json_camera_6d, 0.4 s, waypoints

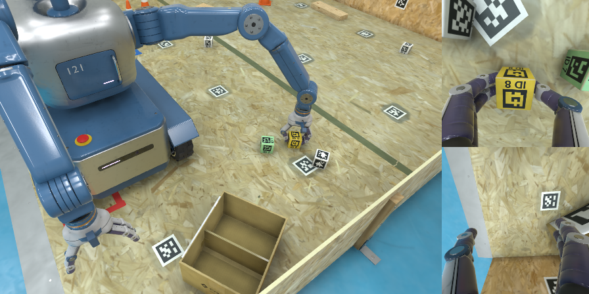R -274 240 667, -2 69 72, 82 -40 40, 126, tips 0 -75 146, 12 74 147, -12 74 147. L 307 -32 1196, -1 69 72, -100 -6 4, 46, tips 0 31 145, 12 -32 146, -12 -32 146. Camera 881, 1 -69 -72
{"right": {"position": [-0.274, 0.240, 0.667], "rotation": [-0.566, -0.601, 0.565, 0.824, -0.400, 0.401], "gripper": 0.126, "thumb": [0.000, -0.075, 0.146], "index": [0.012, 0.074, 0.147], "middle": [-0.012, 0.074, 0.147]}, "left": {"position": [0.307, -0.032, 1.196], "rotation": [-0.067, 0.721, -0.690, -0.998, -0.057, 0.037], "gripper": 0.046, "thumb": [0.000, 0.031, 0.145], "index": [0.012, -0.032, 0.146], "middle": [-0.012, -0.032, 0.146]}}

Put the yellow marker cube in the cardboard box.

{"right": {"position": [-0.274, 0.240, 0.667], "rotation": [-0.566, -0.601, 0.565, 0.824, -0.400, 0.401], "gripper": 0.126, "thumb": [0.000, -0.075, 0.146], "index": [0.012, 0.074, 0.147], "middle": [-0.012, 0.074, 0.147]}, "left": {"position": [0.305, -0.060, 1.149], "rotation": [-0.076, 0.720, -0.689, -0.997, -0.065, 0.042], "gripper": 0.031, "thumb": [0.000, 0.001, 0.133], "index": [0.012, -0.006, 0.139], "middle": [-0.012, -0.006, 0.139]}}
